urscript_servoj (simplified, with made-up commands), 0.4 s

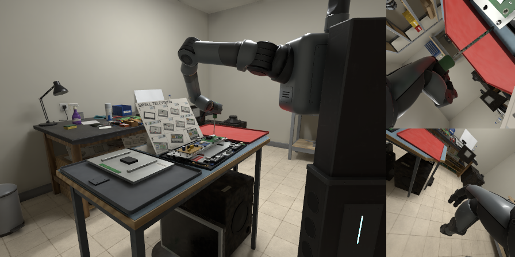R joints -35 104 3 83 -28 45 104, 470 -516 184, 0 0 -100, 84 54 0, 63, tips 16 7 123, 27 86 125, 6 86 125, -16 86 121. L joints 83 84 -119 87 -105 -31 112, 666 346 189, 97 18 -14, -16 97 19, 0, tips 23 -35 95, 24 -40 68, 6 -38 65, -13 -37 59. Torso joints 736. Base. Camera -683 453 370, 98 1 -22, 1 -100 -1
right: servoj([-0.6131, 1.8212, 0.0599, 1.4565, -0.4849, 0.7781, 1.8072])
right: rq_move(89)
right: set_thumb([0.016, 0.007, 0.123])
right: set_index([0.027, 0.086, 0.125])
right: set_middle([0.006, 0.086, 0.125])
right: set_ring([-0.016, 0.086, 0.121])
left: servoj([1.4533, 1.4587, -2.0831, 1.5249, -1.8302, -0.5426, 1.9588])
left: rq_move(255)
left: set_thumb([0.023, -0.035, 0.095])
left: set_index([0.024, -0.040, 0.068])
left: set_middle([0.006, -0.038, 0.065])
left: set_ring([-0.013, -0.037, 0.059])
set_torso([0.736])
set_base([0.000, 0.000, 0.0000])

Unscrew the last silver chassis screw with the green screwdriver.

right: rq_move(90)
right: set_thumb([0.017, 0.008, 0.123])
right: set_index([0.027, 0.085, 0.125])
right: set_middle([0.006, 0.087, 0.125])
left: servoj([1.5573, 1.3583, -2.2047, 1.3705, -2.2458, -0.7863, 2.3454])
left: set_thumb([0.023, -0.036, 0.094])
left: set_index([0.024, -0.041, 0.066])
left: set_middle([0.006, -0.040, 0.060])
left: set_ring([-0.013, -0.039, 0.056])
set_base([0.000, 0.000, 0.0001])
